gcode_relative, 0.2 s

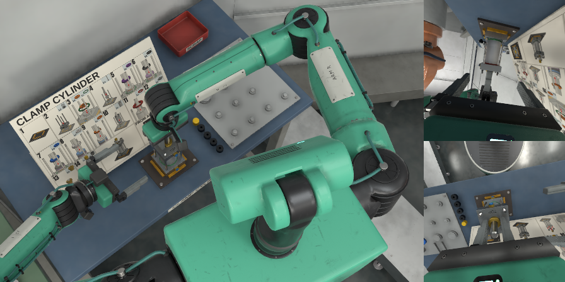R 480 16 140, 0 0 -100, -21 98 0, 27. L 463 135 138, 26 -94 -21, 96 26 0, 110. Base. Camera -90 230 1436, 36 -22 -91, -46 -89 4

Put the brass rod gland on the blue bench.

T1 G91 G1 X0.9 Y0.0 Z1.5 A0.0 B0.0 C0.0 S21.2
